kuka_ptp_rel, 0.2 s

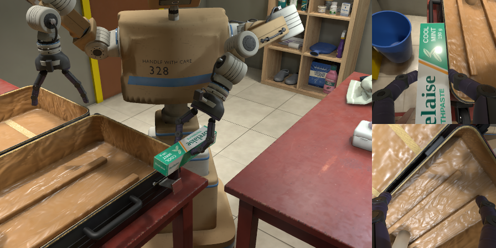R joints 161 35 -141 101 -79 47 46, 370 -362 236, 0 0 -100, 0 100 0, 126, tips 0 -74 146, 0 74 147. L joints 120 12 -113 80 -34 12 -140, 563 -7 175, 39 -55 -73, -69 -70 16, 38, tips 0 26 146, 0 -29 146. Torso joints 345. Camera 1359 -72 689, -87 7 -49, 9 100 -1

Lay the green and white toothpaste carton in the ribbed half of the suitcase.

L: PTP_REL {A1 -0.96, A2 -8.43, A3 0.98, A4 -7.19, A5 -0.91, A6 0.35, A7 2.28}
L: GRIP(23.4)
